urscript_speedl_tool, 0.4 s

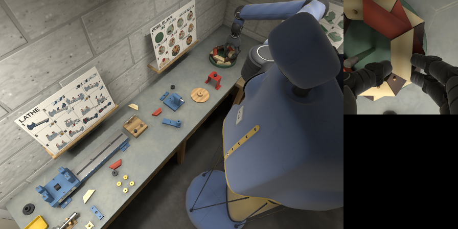R 465 1158 1305, 6 100 7, 79 0 -62, 25, tips 0 -24 176, 15 23 177, -15 24 177. Base. Camera 2106, 0 84 54, 100 0 0

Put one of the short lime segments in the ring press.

speedl(in_tool([-0.002, 0.000, 0.016, 0.00, 0.00, 0.00]), a=5)
rq_move(237)
set_thumb([0.000, 0.000, 0.000])
set_index([0.000, 0.000, 0.000])
set_middle([0.000, 0.000, 0.000])
set_base([0.000, 0.000, 0.000])
